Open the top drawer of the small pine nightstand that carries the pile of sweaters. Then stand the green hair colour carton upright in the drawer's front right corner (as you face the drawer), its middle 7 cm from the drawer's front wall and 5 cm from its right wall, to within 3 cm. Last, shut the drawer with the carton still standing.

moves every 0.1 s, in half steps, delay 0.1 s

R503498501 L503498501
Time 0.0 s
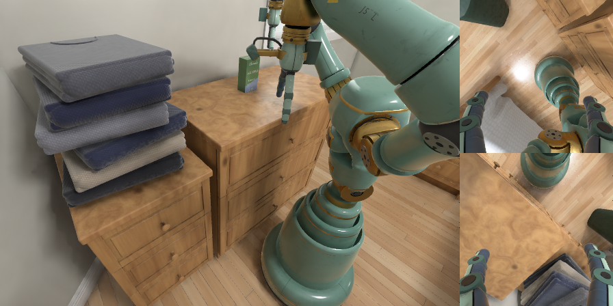C539 R531537418500600500490500400083t500451596i500549597e568525459 L524541333500600500510500600083t500550596i500451597e569528301

R504498505
R506498511499498503500
R511500520498496507500
R513500527498496507500
R515500537497494509500
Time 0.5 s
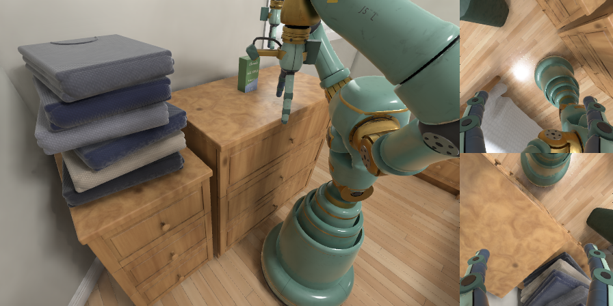C539 R532537421497600499492499400083t500451596i500549597e569526461 L524541333500600500510500600083t500550596i500451597e569528301

R517500545497492511500
R520500554496490514500
R521502563495490516500
R519504570495488516500e539532553
R520504573496486518500
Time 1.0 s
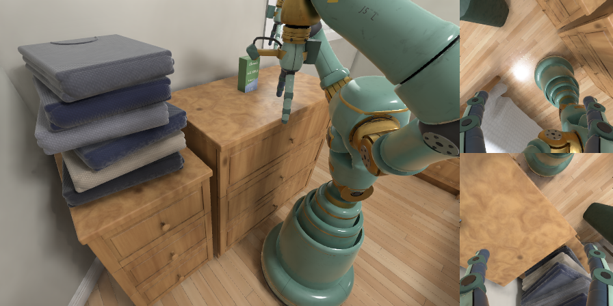C539 R536538435486599495501495400083t500450596i500549597e576532473 L524541334500600500510500600083t500550596i500451597e569528301

R521502575494486519500
R520504580494488519500
R520506580494488519500
R517506577496486518500
R516508575496486518500
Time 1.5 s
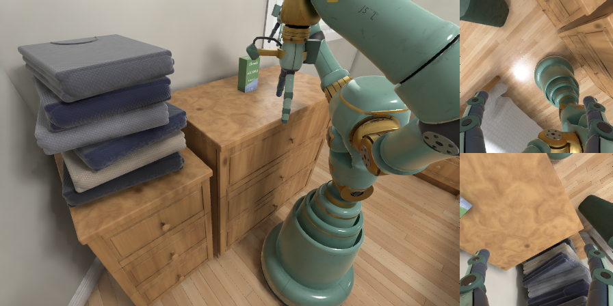C539 R540540455470594487514491401083t500450596i500549597e587543486 L524541334500600500510500600083t500550596i500451597e569528301

R518512574494488519500
R519514576494488521500
R516516579494486521500
R515516577496486518500
R515514577496488518500
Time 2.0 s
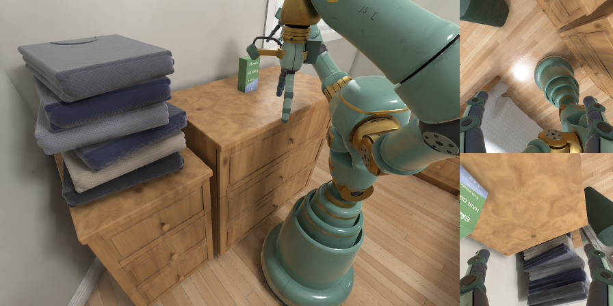C539 R544543476456587477528489405083t500450596i500549597e596557493 L524541334500600500510500600083t500550596i500451597e569528301

R515514575494488519500
R512518574494486519500
R509522573496486520500
R507524571496488520500
R506518551496492514500
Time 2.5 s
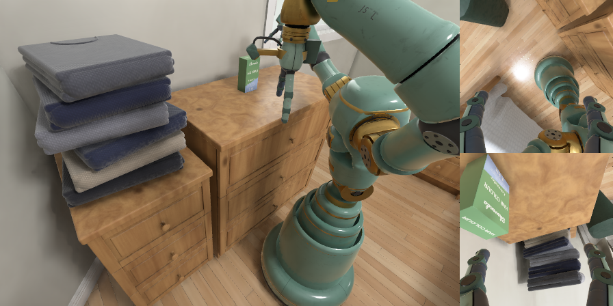C539 R546548496445576467541491409083t500450596i500549597e603566495 L524541334500600500510500600083t500550596i500451597e569528301

R503508522498496507500
hold
hold
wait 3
R503496495
R504494494
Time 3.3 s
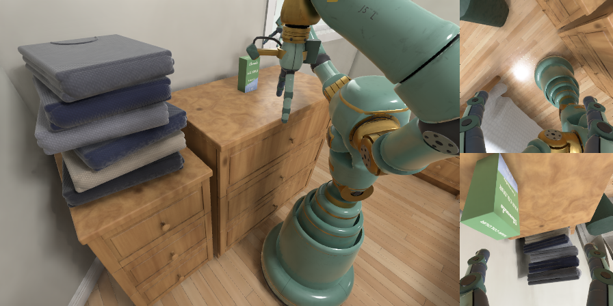C539 R547550501442573464544491411083t500450596i500549597e605568495 L524541334500600500510500600083t500550596i500451597e569528301

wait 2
R501498497
hold
R501500502500498500500
R503504508499498503500
R503508514499498504500
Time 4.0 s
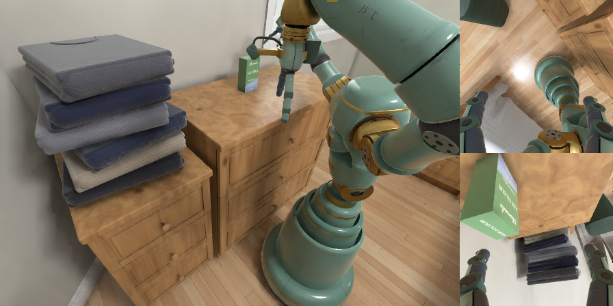C539 R547550501442573463545491411083t500450596i500549597e605568495 L524541334500600500510500600083t500550596i500451597e569528301

R503510520499496504500
R500512525498496507500
R502518531497494509500
R504524537497494511500
R503528541497492511500
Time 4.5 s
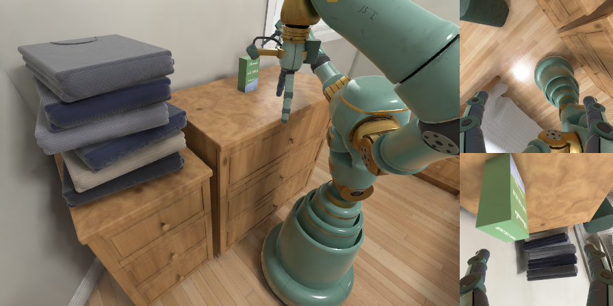C539 R547554508439568460549492413083t500450596i500549597e605569495 L524541334500600500510500600083t500550596i500451597e569528301

R503532539497492511500
R501536535497492511500
R501538529496492512500
R498538526496492512500
R495542523497492511500
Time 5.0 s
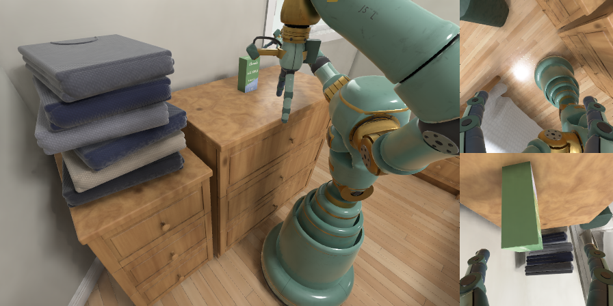C539 R547564518436560453556495418083t500450596i500549597e606571495 L524541334500600500510500600083t500550596i500451597e569528301

R493544517497492511500
R489546510497494511500
R484546503497494511500
R477540493497494509500
R472534484498496507500
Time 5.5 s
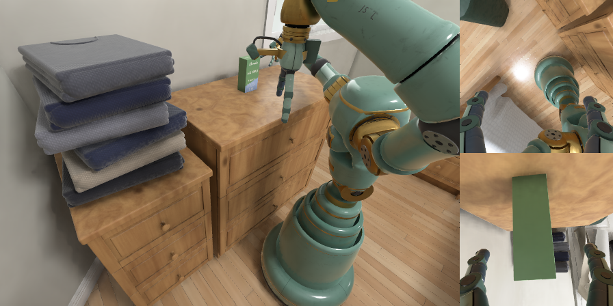C539 R543576522433552447562499422083t500450596i500549597e607573495 L524540334500600500510500600083t500550596i500451597e569528301

R469528477
R470524472
R470518472
R475512475
R478508478500498500500
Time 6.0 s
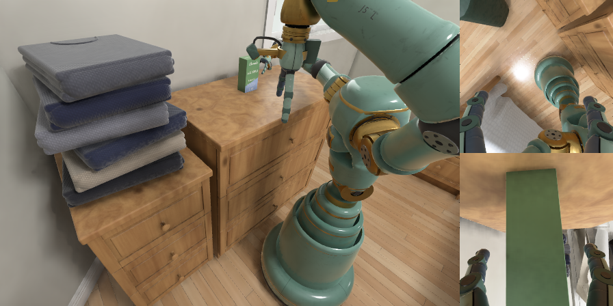C539 R534583516433550445563500422083t500450596i500549597e607575495 L524541334500600500510500600083t500550596i500451597e569528301

R484506482
R487504485500500500500
R491502491
R494500494
R499498496
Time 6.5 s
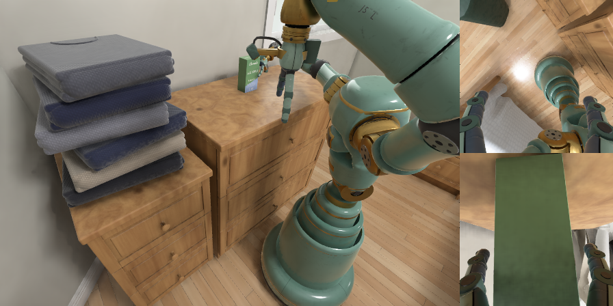C539 R530585512433550445563500423083t500450596i500549597e606574495 L524541334500600500510500600083t500550596i500451597e569528301

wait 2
Rt500505500i500495500
hold
Rt500505500i500496500
Rt500504500i500496500
Rt500504500i500496500
Ri500496500
R501498497t500503500i500496500
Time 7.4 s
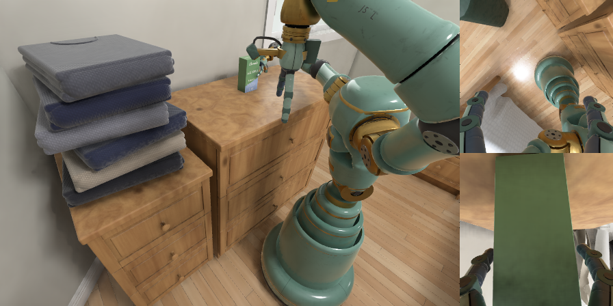C539 R530585512433550445563500423072t500458597i500542597e606574495 L524541334500600500510500600083t500550596i500451597e569528301

Ri500496500
Rt500502500i500496500
Rt500502500i500496500
R501496497t500503500i500496500
Rt500503500i500496500
Rt500498500i500496500
Ri500496500
Ri500496500
Ri500496500
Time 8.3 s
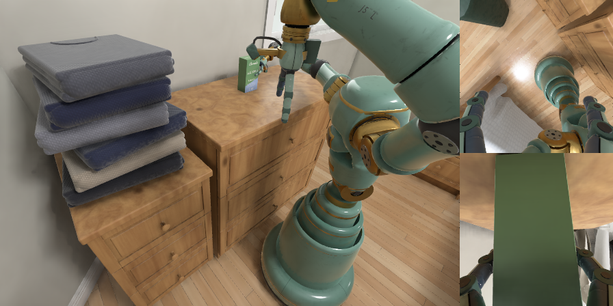C539 R530585512433550445563500423059t500462597i500532597e606574496 L524541334500600500510500600083t500550596i500451597e569528301

Rt500506500i500494500
Rt500516499i500481497
Rt500526497i500468490
Rt500530493i500461482
Ri500462483
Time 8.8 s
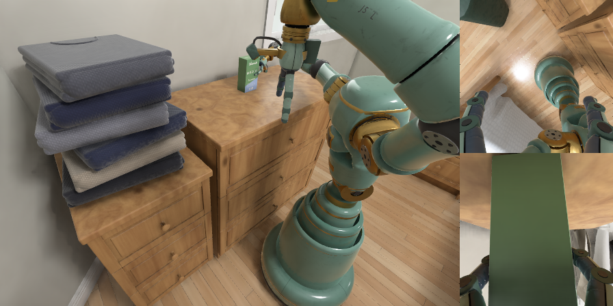C539 R530585512433550445563500423049t500467597i500527597e606574495 L524541334500600500510500600083t500550596i500451597e569528301

Rt500532491i500460480
Rt500531491
Ri500459479
Ri500460480
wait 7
R501492497 L501504497501500502500
R501486496 L499508496501502502500
R502478493 L494510496501504504500e489514493
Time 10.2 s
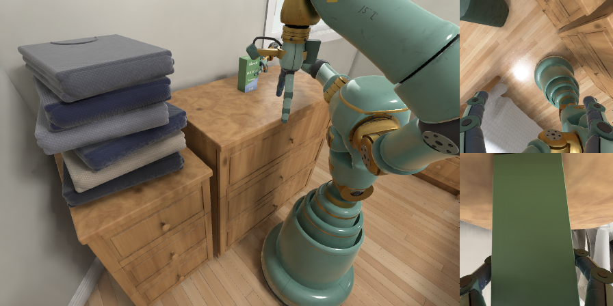C539 R530585512433550445563500423047t500469596i500527597e606574495 L524541334500600500510500600083t500550596i500451597e569528301

R502472493500502500500 L492512496504504505500e486518490
R503466489 L491516497504504505500e486518490
R503464482 L489518497504504507500e488518489
R500462475501502502500 L484524495505506509500e487524487
R497460465501504502500 L481530494505506509500e489524487
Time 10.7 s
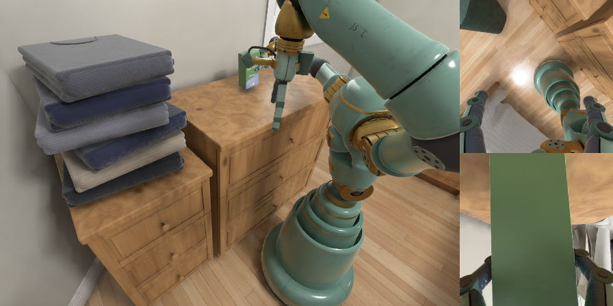C539 R529578510433550446563500422047t500469596i500527597e606574495 L521545334495600503513498599083t500550596i500451597e567533298

R496460455 L479534494505506509500
R497462446500502500500 L478536497506508511500
R494466439500504500500 L475540496506510513500
R492470433500504500500 L473540494507510515500
R495474428 L471542495507510515500
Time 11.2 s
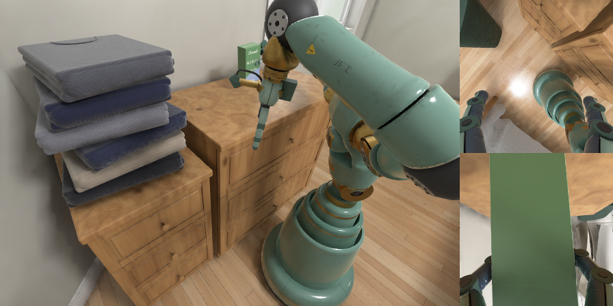C539 R528569498431550448560500420047t500469596i500527597e609574495 L515554333486599508521495598083t500550596i500451597e565539294

R496480425498504501500 L472542497507510515500
R494484426 L473542496509510514500
R494486424500504500500 L473542494508510512500
R494488424 L473544494506510513500
R494490424501504502500 L472544497507510515500
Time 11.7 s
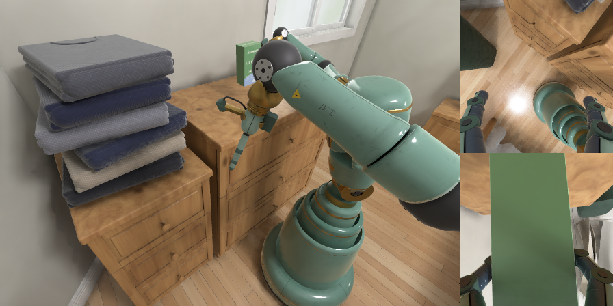C539 R526564479429550450557500418047t500469596i500527597e610575495 L506566332476596517530491595083t500550596i500451597e564547290

R494492426 L472544499507510515500
R492490427500504500500 L472542497507510515500
R491492427 L470542497506510513500
R491494427500504500500 L470542497508510512500e495514497
R495494428 L470544499509510514500
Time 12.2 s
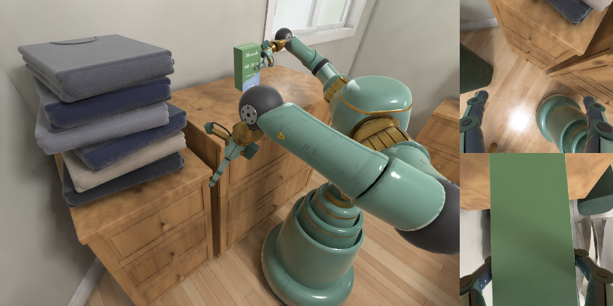C539 R523562459428550453555500416047t500469596i500527597e606572495 L498578332466591525540490591083t500550596i500451597e563554287

R499494427499502503500 L472544499507510515500
R498496423498504501500 L472544499507510515500
R497496421500504500500 L470542499507510515500
R496496419500504500500e448464490 L470542499507510515500
R496496419500504500500 L473544501506510513500
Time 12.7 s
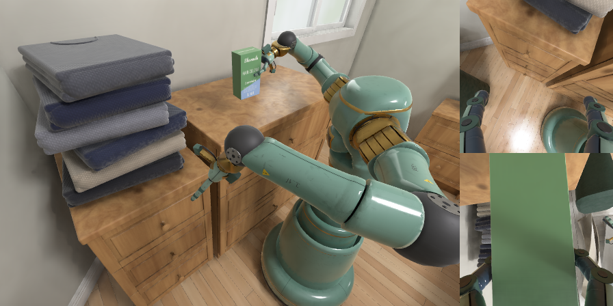C539 R521562439426550455552500415047t500469596i500527597e597567495 L489589332458584535550490586083t500550596i500451597e562559286

R497496421 L475544500506510513500
R496500423500504500500 L475544502507510515500
R494502424 L475544502509508514500
R494504424500504500500 L473542503509510514500
R497502427498504501500e441458461 L472542505507510515500
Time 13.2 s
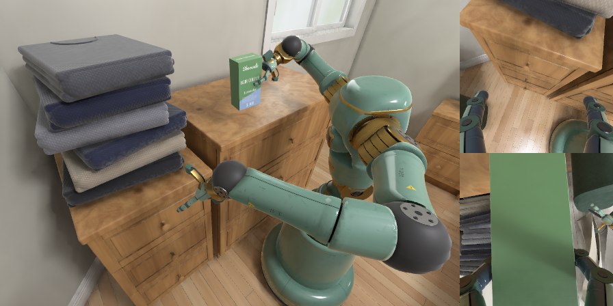C539 R519562418425550458549500413047t500469596i500527597e581557490 L481602333451576544559491581083t500550596i500451597e560564287

R498500429498504501500 L473544507506510513500
R497498427501504502500 L473544507506510513500
R494498426 L471542508507510515500
R492498427500504500500 L471542508507510515500
R492502427 L473542507506510513500
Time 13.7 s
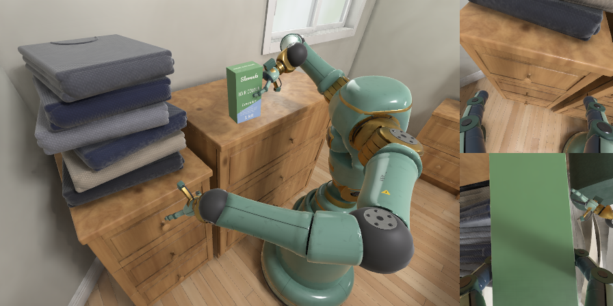C539 R517563398423550460546500411047t500469596i500527597e565546476 L473613334447566553567494574083t500550596i500451597e554571290

R494502430498504501500 L475538506506510513500
R496502438 L477534506506508513500
R498500444500502500500e472480440 L481530506506508511500
R500498449500502500500 L484528508506508511500
R500498456501502502500 L485524507505506509500
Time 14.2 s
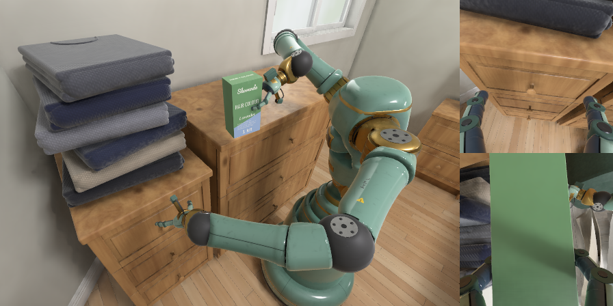C539 R515563380422550462543500410047t500469596i500527597e553540459 L466624336445557562573497568083t500550596i500451597e549582294

R498500463501502502500 L488520508503504508500
R500500468500502500500 L490516508502504506500
R501500472 L491514505502504506500
R502498480 L495510504
R502498487 L497506503501502504500
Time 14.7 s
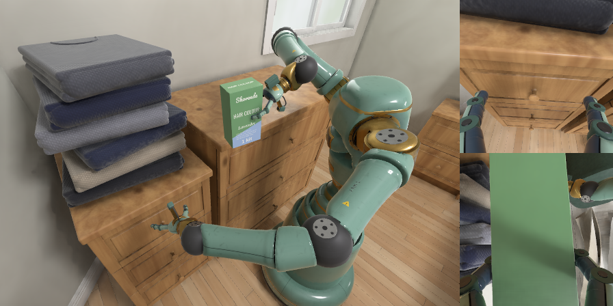C539 R514564370422550464542500409047t500469596i500527597e549538448 L462630337445551566577500564083t500550596i500451597e546589299

hold
hold
hold
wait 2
R504498505 L505496503
R504498507
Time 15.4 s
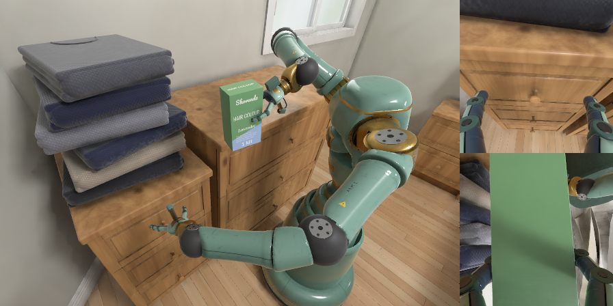C539 R514564368422550464542500409047t500469596i500527597e548538446 L461631337445550567577501564083t500550596i500451597e545591300

L503496503
hold
hold
hold
R501502504500502500500e494514500 L504502501e499522504
R501514504e484540501 L505516503e504546505
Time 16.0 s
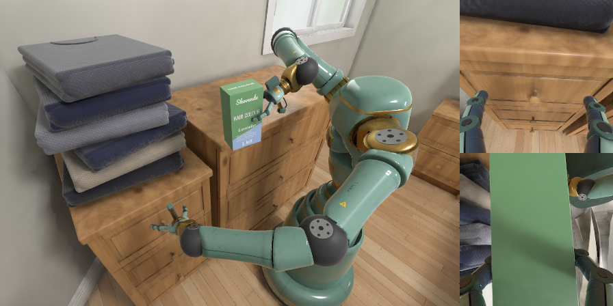C539 R514564368422550464542500409047t500469596i500527597e548538447 L461631337445550567577501564083t500550596i500451597e545590300

R501530502e475564500 L503534501499500498500e502564506
R501544502e473578501 L503544501e500572506
R501554502e470582499 L503552501e501578508
R503550501e474576498 L503550503e501572508
R503542501e480566498 L503544503e497562505
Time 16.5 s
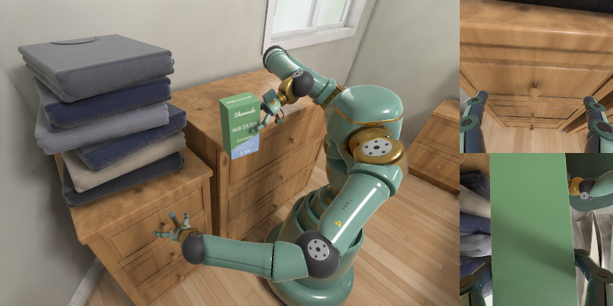C539 R514574369421551465541500409047t500469596i500527597e542553446 L461641337445550567577500563083t500550596i500451597e547607301

R503538501e483560499 L503538501e499556503
R503538501e483558499 L503536501e497556503
R503536501e484558497 L503536501e497556503
R503538501e482560497 L503536501e497558503
R503540503e482562497 L503538501e497560505
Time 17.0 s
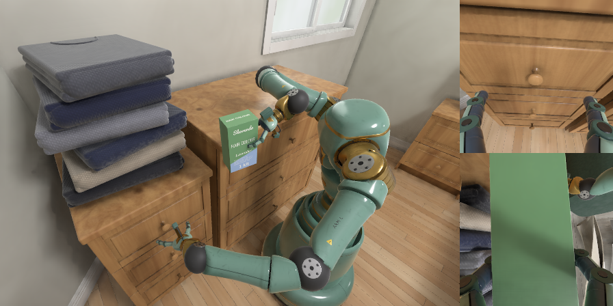C539 R514585368421551465541500409047t500469596i500527597e538569445 L461652338445550567577500563083t500550596i500451597e547622300

R505538503e482562496 L503536501e498560507
R504534501e484558495 L503532501e498558507
R504522501e485552492 L503522503e497554503
R504508501e487538494 L503508501501500502500e497540505
Le498520507
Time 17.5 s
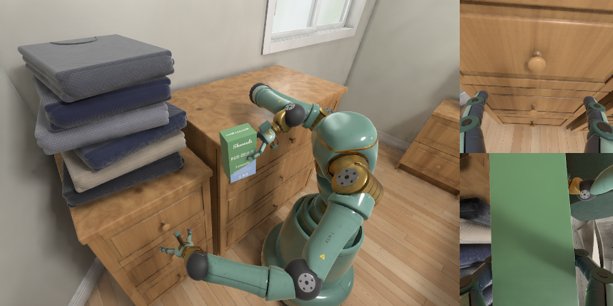C539 R514595369421551465541500409047t500469596i500527597e533584444 L461662337445550567577500563083t500550596i500451597e548637300

R501500502 L503504503499500498500
R501500502
hold
hold
hold
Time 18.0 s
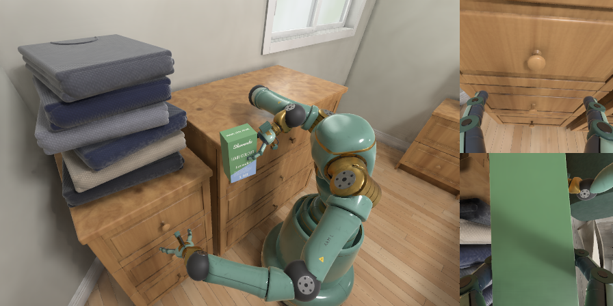C539 R514595369421551465541500409047t500469596i500527597e533585443 L462662337445551567577500563083t500550596i500451597e548639301

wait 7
Re511476509
Re524450515 Le496496499
Re532438515 L503496501
Re535438511
Re538440506
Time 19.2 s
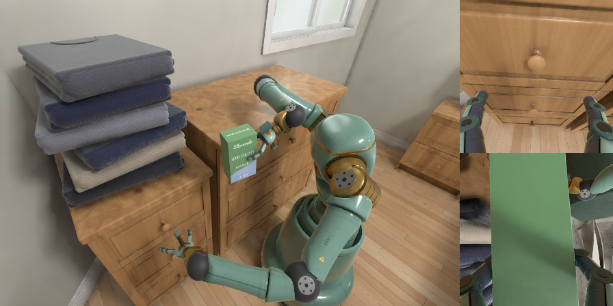C539 R514595369421550465541500409047t500469596i500527597e537576445 L462662337445551567577500563083t500550596i500451597e548638300

Re540442501
Re532458500
hold
hold
L497500505501500502500t500498500i500504500
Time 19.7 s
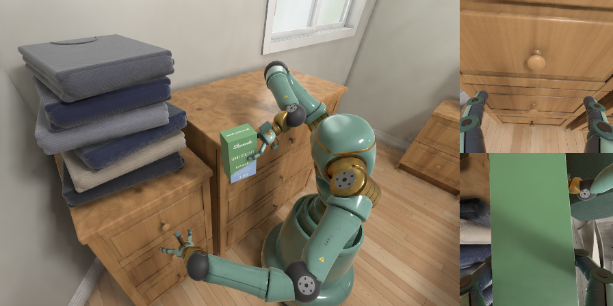C539 R514595369421551465541500409047t500469596i500527597e546564446 L462662337445551567577500563083t500550596i500451597e548639300

L493502511t500488500i500512500
L489504516503500503500t500488500i500512500
L485506520504500505500t500490500i500511500
L480508523506500504500t500493500i500510500
L477510527506500504500t500494500i500504500
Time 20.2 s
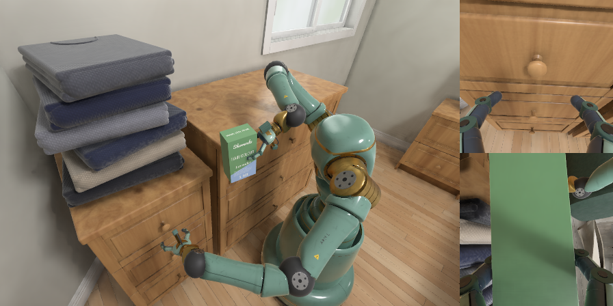C539 R514595369421551465541500409047t500469596i500527597e546564446 L458664341444547568577500563061t500537597i500465597e546640304

L476510529506500504500t500495500i500504500
L475510532506500504500t500501500i500506499
L475508532506500504500t500491500i500524496
L477506531504498505500t500499500i500501500
L480502528504498505500t500495499i500504500
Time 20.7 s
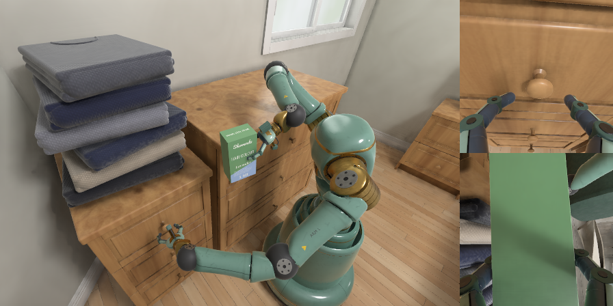C539 R514595369421551465541500409047t500469596i500527597e546564446 L451667349442541571577500563038t500529597i500480596e539642314

L483502525504500505500t500502499i500489501
L490500520503500503500
L496500514503500503500t500502500
L499498509
hold
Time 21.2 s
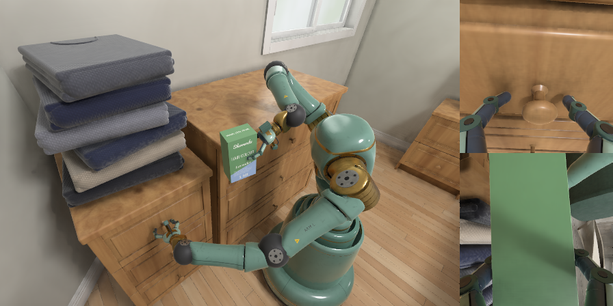C539 R514595369421551465541500409047t500469596i500527597e546564446 L447668354441537572577500564048t500530596i500471597e536642321

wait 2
Lt500495500i500505500
hold
Lt500495500i500505500
Lt500495500i500505500
Lt500495500i500505500
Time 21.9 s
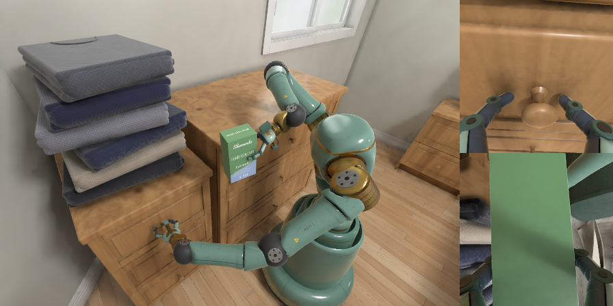C539 R514595369421551465541500409047t500469596i500527597e546564446 L447668354441537572577500564040t500525596i500475597e535642321

Lt500495500i500505500
Lt500495500i500505500
Lt500495500i500505500
Lt500495500i500505500
Lt500499500i500505500
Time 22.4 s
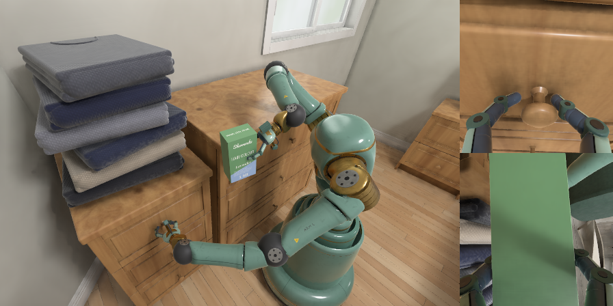C539 R514595369421551465541500409047t500469596i500527597e546564446 L447668354441537572577500564025t500518596i500482597e535642321

Lt500501500i500505500
Li500505500
Li500505500
Li500505500
Li500505500
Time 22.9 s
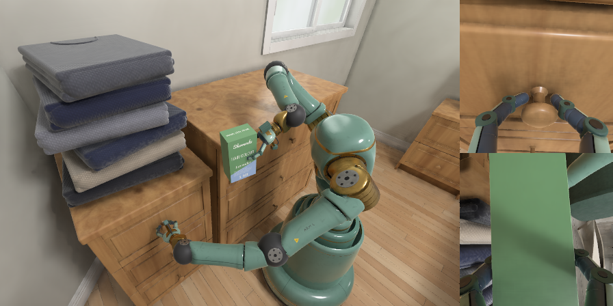C539 R514595369421551465541500409047t500469596i500527597e546564446 L447668354441537572577500564019t500518597i500489597e535642321

Li500505500
Li500506500
Li500504500
L504496501t500489496i500514492
Lt500483493i500522485
Lt500485494
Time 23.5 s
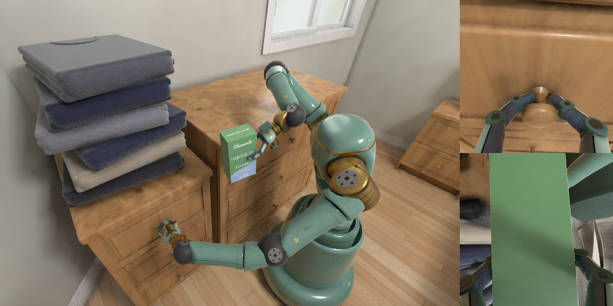C539 R514595369421551465541500409047t500469596i500527597e546564446 L447668354441537572577500564012t500517596i500494597e535642321

Lt500485493i500523483
Lt500483492i500526480
R503498501 Lt500480490i500529475
Lt500478488i500531471
Lt500475484i500533464
L509498495
L512498492
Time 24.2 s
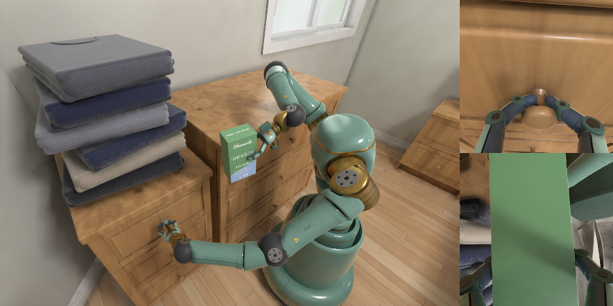C539 R514595369421551465541500409047t500469596i500527597e546564446 L447667354440537571577500564006t500513595i500496596e535642321

L515498487
L518500484
L522500482
L523500480
L524500477
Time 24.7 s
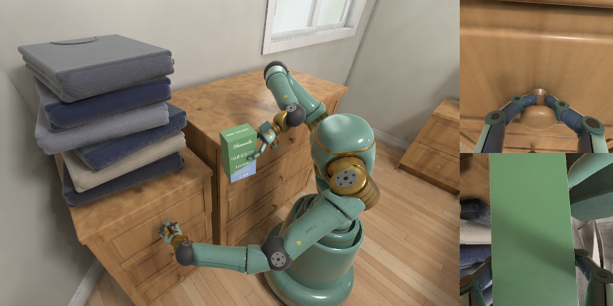C539 R514595369421551465541500409047t500469596i500527597e546564446 L448667352440537571576501565006t500512595i500496596e538643318

L527500474
L528500472
L530500471
L532500468
L532498468
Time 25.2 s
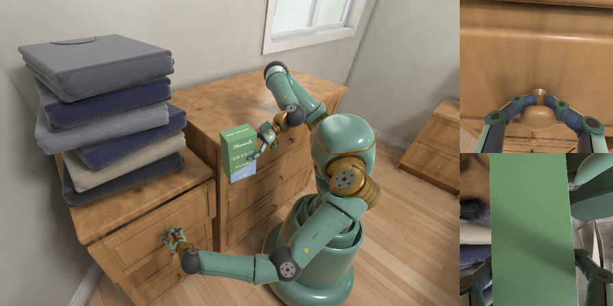C539 R514595369421551465541500409047t500469596i500527597e546564446 L453667346440537571576501565006t500512595i500496596e543645312

L530498469
L528498470
L530498469
L530498469
L532498468
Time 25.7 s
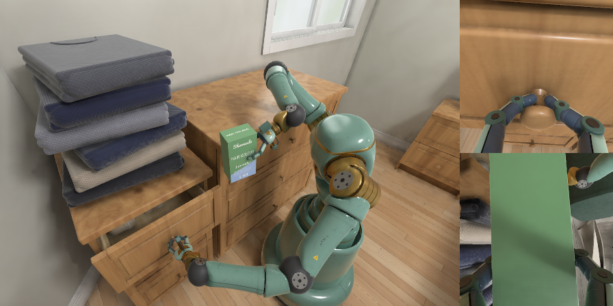C539 R514595369421551465541500409047t500469596i500527597e546564446 L459667339440537571576501565006t500512595i500496596e549646306

L532498468e520492477
L530500471
L528500472
L528498470
L529498467i500534463
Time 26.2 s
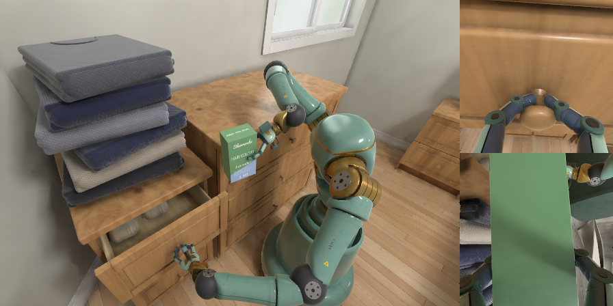C539 R514595369421551465541500409047t500469596i500527597e546564446 L465667332440537571576501565006t500512595i500496596e554645300

L527498468
L527498468
L527498468
L528500470
L528500470
